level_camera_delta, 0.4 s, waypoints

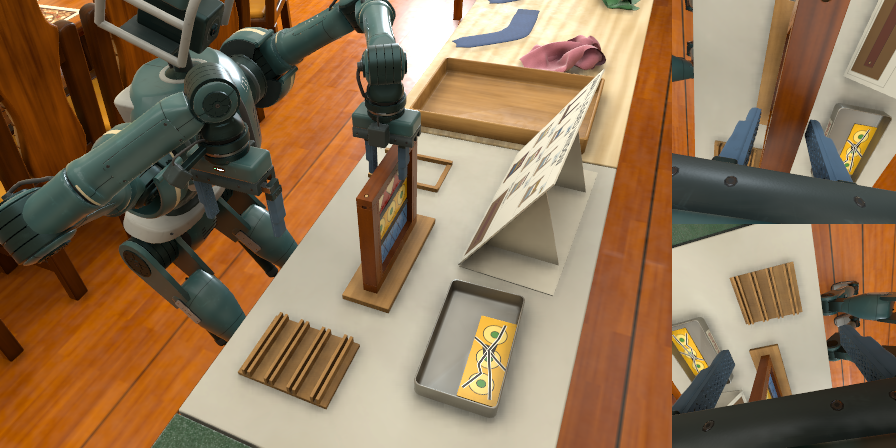R -186 559 641, 1 100 -1, -90 1 44, 110. L 40 646 853, 0 100 0, 90 0 -43, 47. Base. Camera 887, -6 67 74, 100 9 0

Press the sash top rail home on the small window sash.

R500500500500500500500 L500480501500500500501 B500500500
